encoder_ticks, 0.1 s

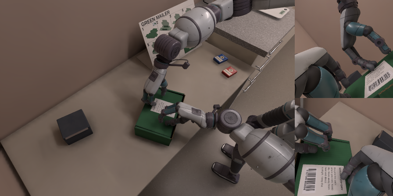R joints 78 -4 -90 74 72 -60 2, 552 357 905, -10 -18 -98, 21 96 -20, 46, tips 22 25 153, 30 91 155, 5 91 154. L joints -24 28 4 129 128 43 -111, 456 438 908, 59 42 -69, -68 -20 -71, 18, tips 22 -39 153, 30 -77 154, 6 -77 155. Torso joints 554. Base. Camera 284 819 1628, 34 -48 -81, -81 -59 0
2941,2004,1022,2893,2863,1368,2069,46,22,25,153,30,91,155,5,91,154,1770,2367,2089,3514,3501,2534,791,18,22,-39,153,30,-77,154,6,-77,155,554,0,0,2048

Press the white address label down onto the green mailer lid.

2948,2014,1009,2921,2852,1366,2106,51,22,25,153,30,92,155,4,99,158,1754,2374,2106,3544,3529,2542,771,29,23,-27,155,30,-77,154,6,-77,155,553,0,0,2048
